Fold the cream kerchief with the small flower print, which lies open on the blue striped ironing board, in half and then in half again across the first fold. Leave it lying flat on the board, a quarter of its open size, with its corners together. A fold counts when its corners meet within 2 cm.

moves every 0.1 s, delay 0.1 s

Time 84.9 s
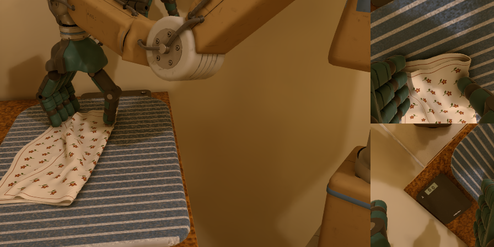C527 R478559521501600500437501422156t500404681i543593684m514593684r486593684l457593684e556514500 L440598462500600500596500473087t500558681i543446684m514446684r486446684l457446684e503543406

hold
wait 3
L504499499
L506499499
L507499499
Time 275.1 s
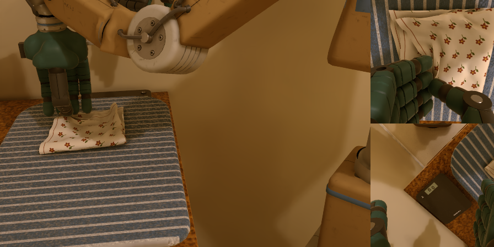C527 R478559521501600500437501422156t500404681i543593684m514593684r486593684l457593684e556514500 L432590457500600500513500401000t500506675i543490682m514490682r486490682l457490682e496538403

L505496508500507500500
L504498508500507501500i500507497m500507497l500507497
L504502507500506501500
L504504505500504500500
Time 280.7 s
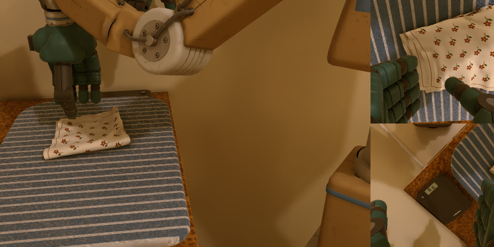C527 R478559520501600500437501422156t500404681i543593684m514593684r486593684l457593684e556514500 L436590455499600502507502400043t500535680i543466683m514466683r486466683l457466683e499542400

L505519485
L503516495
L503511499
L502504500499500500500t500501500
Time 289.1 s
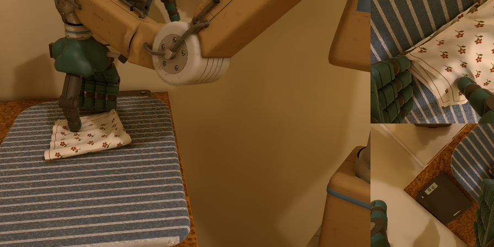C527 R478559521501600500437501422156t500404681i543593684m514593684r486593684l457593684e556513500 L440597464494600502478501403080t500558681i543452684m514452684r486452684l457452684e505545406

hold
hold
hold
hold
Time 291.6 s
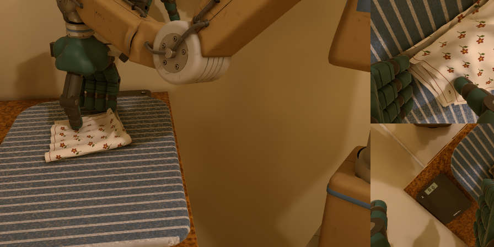C527 R478559521501600500437501422156t500404681i543593684m514593684r486593684l457593684e556514500 L441597464493600500478498402074t500552681i543452684m514452684r486452684l457452684e505545408

L503481503500499500500
L500479500501497498500
L497480492502494496500
L496486474501489495500
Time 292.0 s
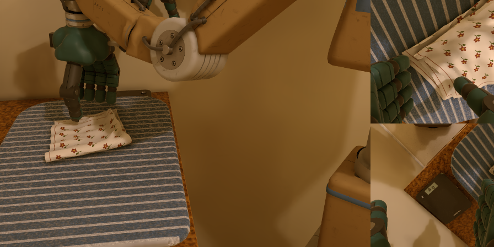C527 R478559521501600500437501422156t500404681i543593684m514593684r486593684l457593684e556514500 L440589464496600501483500401074t500552681i543452684m514452684r486452684l457452684e502542407

L495492458500486495500
L496500452500485497500
L497506456501486499500
L500510467500490499500
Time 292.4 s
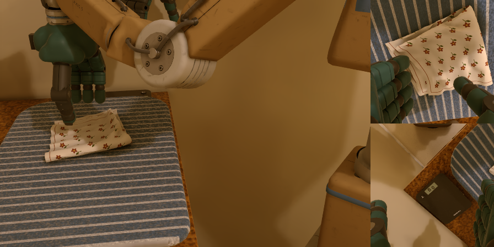C527 R478559520501600500437501422156t500404681i543593684m514593684r486593684l457593684e556514500 L438588448500600501501501400074t500552681i543452684m514452684r486452684l457452684e499545391

L501510479500494500500
L502506490500497500500
hold
hold
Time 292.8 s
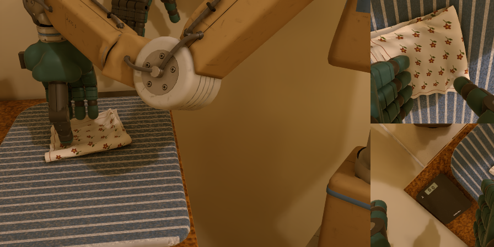C527 R478559521501600500437501422156t500404681i543593684m514593684r486593684l457593684e556514500 L438592440500600502510502400074t500552681i543452684m514452684r486452684l457452684e500546386

hold
hold
hold
L502502501
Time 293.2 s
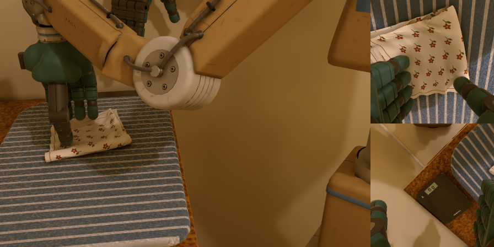C527 R478559521501600500437501422156t500404681i543593684m514593684r486593684l457593684e556514500 L438592439500600502510502400074t500552681i543452684m514452684r486452684l457452684e500546386

L502506503
L502507505
L501506505
L501505505
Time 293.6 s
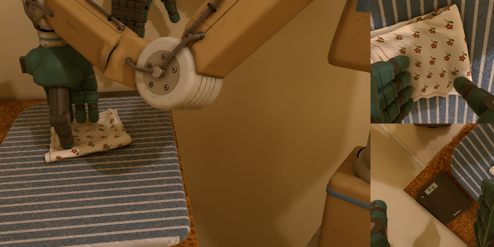C527 R478559521501600500437501422156t500404681i543593684m514593684r486593684l457593684e556514500 L437595441500600502510502400074t500552681i543452684m514452684r486452684l457452684e501547388

L502504504
L502503503
L502502501499500500500
hold
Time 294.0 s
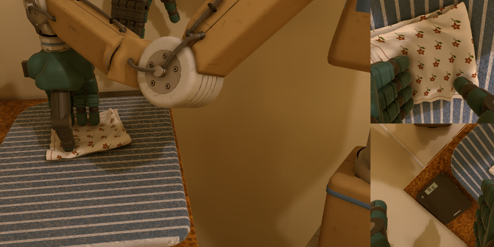C527 R478559521501600500437501422156t500404681i543593684m514593684r486593684l457593684e556514500 L437597442500600501510501400074t500552681i543452684m514452684r486452684l457452684e501547389

hold
hold
L502501499500500500500
hold
L502501500501500500500
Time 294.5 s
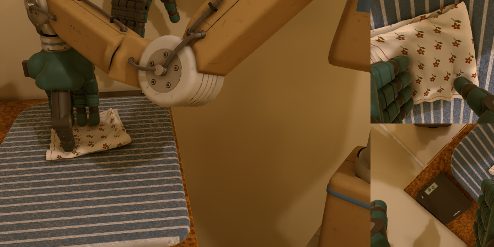C527 R478559521501600500437501422156t500404681i543593684m514593684r486593684l457593684e556514500 L437597442500600501509501400074t500552681i543452684m514452684r486452684l457452684e501547389

hold
hold
Li500490500m500490500r500490500l500490500
L502501499501500500500
hold
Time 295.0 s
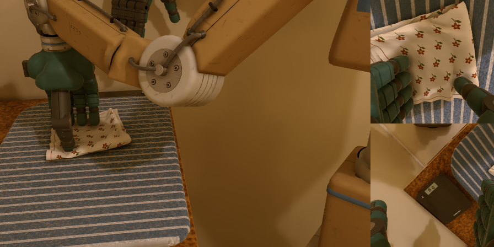C527 R478559521501600500437501422156t500404681i543593684m514593684r486593684l457593684e556513500 L437597443500600501510501400078t500552681i543448684m514448684r486448684l457448684e501547389

hold
hold
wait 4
Li500493500m500493500r500493500l500493500
hold
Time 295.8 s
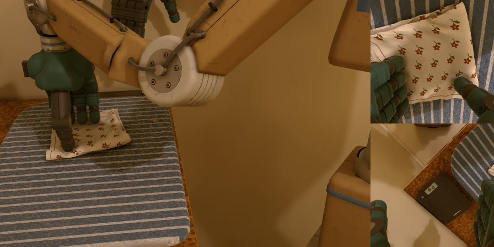C527 R478559521501600500437501422156t500404681i543593684m514593684r486593684l457593684e556513500 L437597442500600501510501400086t500551681i543440684m514440684r486440684l457440684e501547389

hold
hold
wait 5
L503498499502500500500
L503494499503500500500
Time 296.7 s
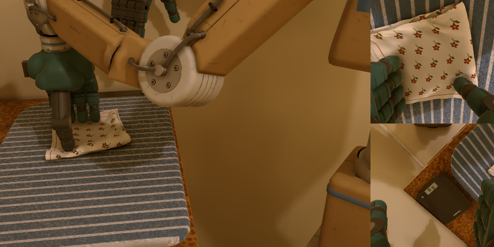C527 R478559521501600500437501422156t500404681i543593684m514593684r486593684l457593684e556514500 L437597442500600501510501400090t500551681i543436684m514436684r486436684l457436684e501547389

L502488499
L502481501500500500500
L502477509498500500500
L502476517
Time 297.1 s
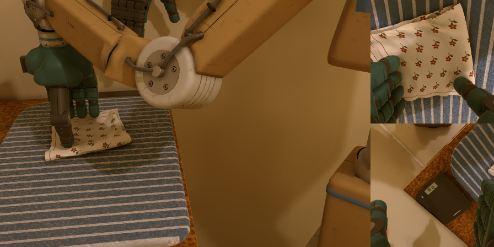C527 R478559521501600500437501422156t500404681i543593684m514593684r486593684l457593684e556514500 L437592443500600503510503401090t500551681i543436684m514436684r486436684l457436684e500545389

L502481526498501500500
L501488531498502500500
L501493530
L501495523
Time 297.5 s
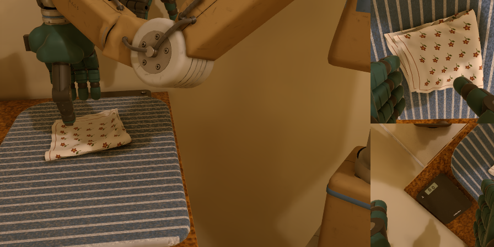C527 R478559521501600500437501422156t500404681i543593684m514593684r486593684l457593684e556514500 L437586456500600500508500400090t500551681i543436684m514436684r486436684l457436684e498540402

L502497512
hold
hold
hold
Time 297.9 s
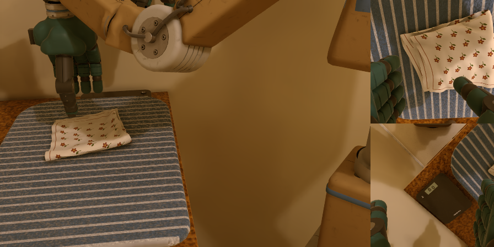C527 R478559521501600500437501422156t500404681i543593684m514593684r486593684l457593684e556514500 L437585459500600500508500400090t500551681i543436684m514436684r486436684l457436684e498539404

L508486492503500506500t500511500i500505500m500505500r500505500l500505500
L515475483506500511500t500517500i500499500m500499500r500499500l500499500
L519470477508500513500t500521500i500493500m500493500r500493500l500493500
L520468475509500514500t500522500i500486500m500486500r500486500l500486500
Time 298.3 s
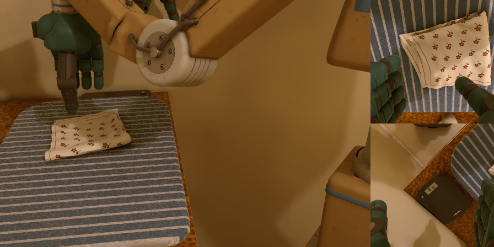C527 R478559521501600500437501422156t500404681i543593684m514593684r486593684l457593684e556514500 L440579455489599506507507401097t500560681i543437684m514437684r486437684l457437684e503548393

L522465473509500516500
L524462470510500517500t500511499
L526458468511499518500
L523462471509499517500
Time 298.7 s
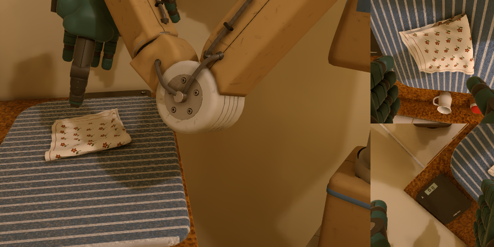C527 R478559521501600500437501422156t500404681i543593684m514593684r486593684l457593684e556513500 L449564443464591521503524403127t500577681i543425684m514425684r486425684l457425684e510555372

L514479485505500509500
L505494497
L500499502
hold
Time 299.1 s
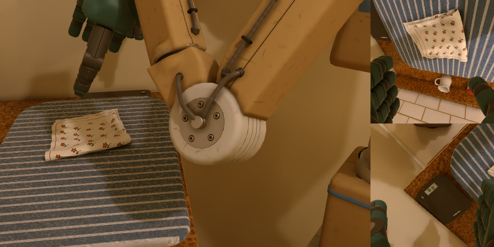C527 R478559521501600500437501422156t500404681i543593684m514593684r486593684l457593684e556513500 L454556437454585527500530405129t500579680i543424684m514424684r486424684l457424684e512555365

hold
L503497498
hold
L503498499
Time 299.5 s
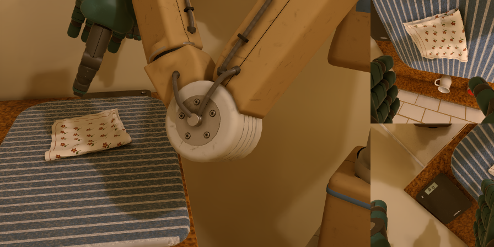C527 R478559521501600500437501422156t500404681i543593684m514593684r486593684l457593684e556514500 L454556437454585526501530405129t500579680i543424684m514424684r486424684l457424684e512555364

hold
hold
hold
L503508512499498497500t500498500i500501500m500501500r500501500l500501500
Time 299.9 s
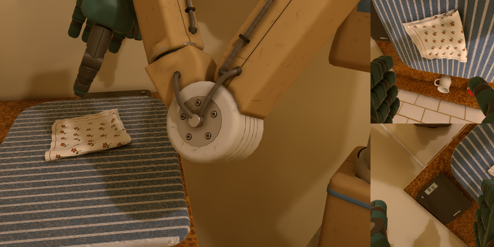C527 R478559521501600500437501422156t500404681i543593684m514593684r486593684l457593684e556513500 L454556437454585526501530405129t500579680i543424684m514424684r486424684l457424684e512555365

L504518524499496493500t500493500i500507500m500507500r500507500l500507500
L505523531498496491500t500488500i500511500m500511500r500511500l500511500
R503499501 L505523532498496491500t500488500i500511500m500511500r500511500l500511500
L506523530499496491500t500488500i500511500m500511500r500511500l500511500
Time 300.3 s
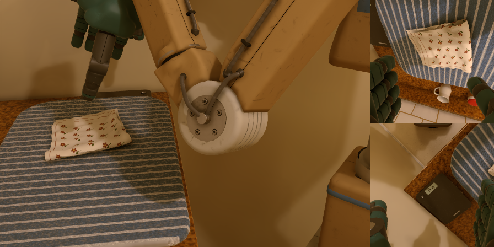C527 R478559521501600500437501422156t500404681i543593684m514593684r486593684l457593684e556513500 L454565447462590523508528404116t500573680i543431684m514431684r486431684l457431684e517559384

L506522529499496491500t500488500i500511500m500511500r500511500l500511500
L505522528499495491500t500488500i500511500m500511500r500511500l500511500
L504523528499495491500t500488500i500511500m500511500r500511500l500511500
L504525525497496490500t500488500i500512500m500512500r500512500l500512500
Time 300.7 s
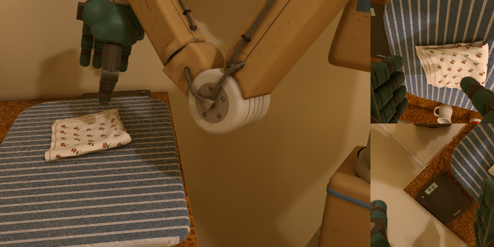C527 R478559521501600500437501422156t500404681i543593684m514593684r486593684l457593684e556514500 L456575460474595518519524405091t500561680i543444684m514444684r486444684l457444684e520558397

L503524520495497490500t500488500i500512500m500512500r500512500l500512500
L502520513495498491500t500488500i500512500m500512500r500512500l500512500
L502516507496498493500t500488500i500512500m500512500r500512500l500512500
L502511503497499495500t500488500i500512500m500512500r500512500l500512500
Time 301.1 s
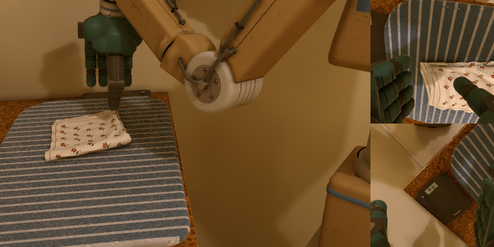C527 R478559521501600500437501422156t500404681i543593684m514593684r486593684l457593684e556514500 L456586467488599510526513404066t500549680i543457684m514457684r486457684l457457684e517554405

L502506502498499497500t500488500i500513500m500513500r500513500l500513500
L502502501t500488500i500506500m500506500r500506500l500506500
L502499501500500500500t500489500i500506500m500506500r500506500l500506500
Lt500495500
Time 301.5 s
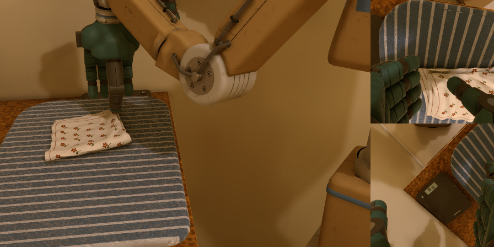C527 R478559521501600500437501422156t500404681i543593684m514593684r486593684l457593684e556514500 L456589468492599507528509404041t500535681i543469684m514469684r486469684l457469684e516553407

Li500501500m500501500r500501500l500501500
Lt500496499i500503499m500503499r500503499l500503499
Lt500497500i500501500m500501500r500501500l500501500
L501499500t500496499i500502499m500502499r500502499l500502499
L501499501t500494498i500503499m500503499r500503499l500503499
Lt500499500i500501500m500501500r500501500l500501500
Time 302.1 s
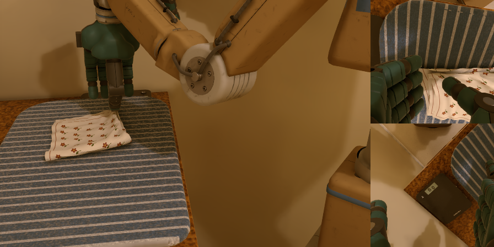C527 R478559521501600500437501422156t500404681i543593684m514593684r486593684l457593684e556514500 L456589468492599507528509404031t500530680i543473683m514473683r486473683l457473683e516553407

Li500499500m500499500r500499500l500499500
Lt500502501
hold
L501500500499500499500
L499503500497500497500
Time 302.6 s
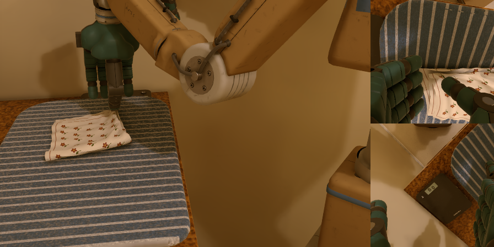C527 R478559521501600500437501422156t500404681i543593684m514593684r486593684l457593684e556514500 L456590468493599507528509404032t500530680i543472683m514472683r486472683l457472683e515553407

L497505499495500496500
L496505499495500495500
L497505499496500496500
L499505499496500498500
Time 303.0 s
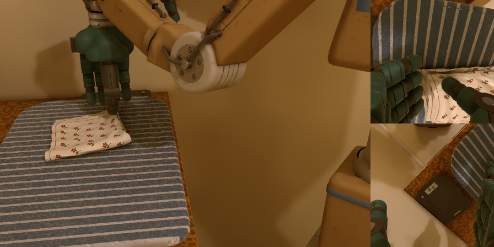C527 R478559521501600500437501422156t500404681i543593684m514593684r486593684l457593684e556514500 L454593468500600500528500404032t500530680i543472683m514472683r486472683l457472683e511548410

L501506499497500499500
L502505500
L502504500499500500500
L502503500
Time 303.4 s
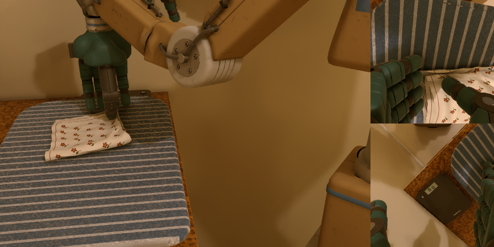C527 R478559521501600500437501422156t500404681i543593684m514593684r486593684l457593684e556514500 L454596468501600497528496404032t500530680i543472683m514472683r486472683l457472683e511548411

hold
L502499500
hold
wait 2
Lt500495500
